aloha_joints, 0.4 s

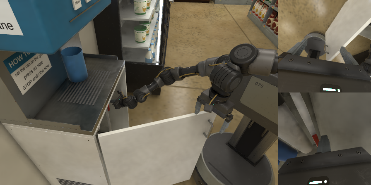R joints 34 56 -55 56 4 -56 95, 551 -794 521, 33 -84 -43, -91 -41 11, 0. L joints 140 -13 -112 81 -62 53 -172, 450 -80 912, 0 0 -100, 0 -100 0, 110. Torso joints 452. Camera 940 135 1452, -43 -62 -65, -82 58 -1
[2.443, -0.229, -1.957, 1.410, -1.087, 0.928, -3.008, 1.00, 0.591, 0.981, -0.952, 0.979, 0.075, -0.978, 1.653, 0.00, 0.452]

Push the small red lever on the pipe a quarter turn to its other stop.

[2.442, -0.229, -1.957, 1.410, -1.087, 0.929, -3.008, 1.00, 0.650, 0.914, -0.972, 0.855, 0.089, -0.924, 1.618, 0.00, 0.452]
